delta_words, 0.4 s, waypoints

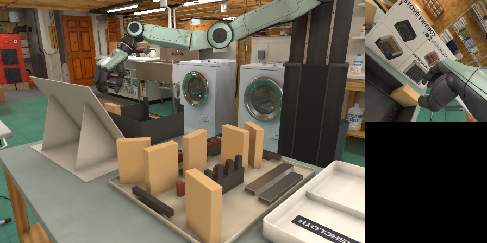R -299 178 1096, -15 98 13, -71 -1 -70, 35, tips 20 29 148, 31 83 150, 8 84 150, -14 48 80. Base. Camera 370, 0 28 96, 100 2 0

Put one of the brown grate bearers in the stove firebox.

R up 68 tipaway 0 open 1t500500500i500500500m500501500r500500500 B500500500
